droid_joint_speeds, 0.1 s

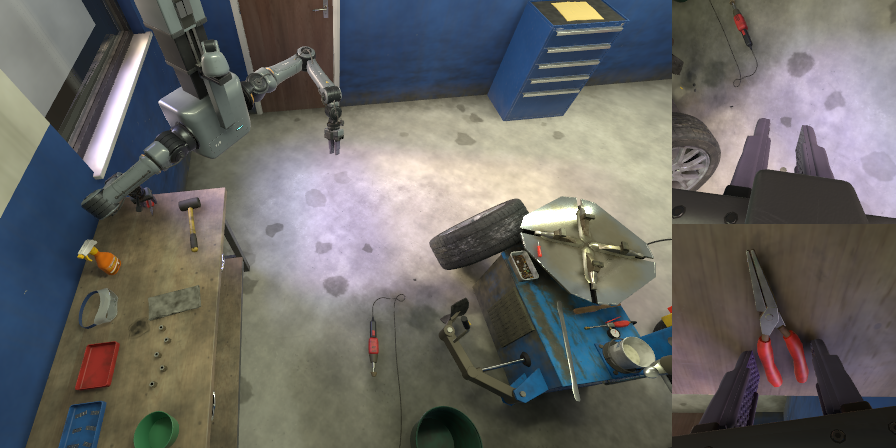R joints -20 82 -124 117 42 -20 -79, -276 -385 159, -26 15 -96, -50 -87 0, 48. L joints 53 89 -62 121 -59 4 28, 408 376 323, 27 -32 -91, -96 0 -28, 26. Torso joints 544. Base. Camera 1169 -658 1571, -32 44 -84, 81 59 0

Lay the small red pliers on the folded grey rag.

[-0.01, -0.01, 0.00, 0.00, 0.00, 0.00, 0.00, 0.99, 0.00, 0.00, 0.00, 0.00, 0.00, 0.00, 0.00, 0.72, 0.000, 0.000, 0.000, 0.00]
